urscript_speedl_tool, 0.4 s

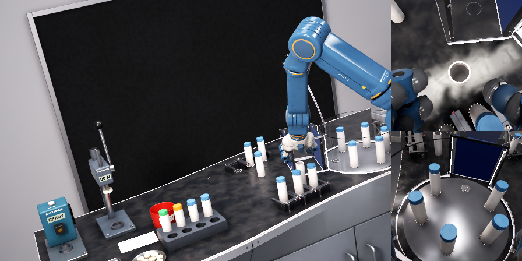R 636 622 1915, -87 45 -19, -23 -5 97, 115, tips 0 -72 116, 15 70 117, -15 70 117. L 233 680 1711, 1 81 59, 100 0 -1, 46, tips 0 35 115, 15 -34 117, -15 -34 117. Camera 817, -6 29 95, 98 20 0

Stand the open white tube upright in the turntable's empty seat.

speedl(in_tool([0.001, -0.001, -0.001, 0.00, 0.00, 0.00]), a=5) # right
rq_move(0) # right
set_thumb([0.000, 0.000, 0.000]) # right
set_index([0.000, 0.000, 0.000]) # right
set_middle([0.000, 0.000, 0.000]) # right
speedl(in_tool([-0.002, 0.007, 0.007, -0.01, -0.06, 0.00]), a=5) # left
rq_move(148) # left
set_thumb([0.000, 0.012, 0.005]) # left
set_index([0.000, -0.009, 0.004]) # left
set_middle([0.000, -0.009, 0.004]) # left
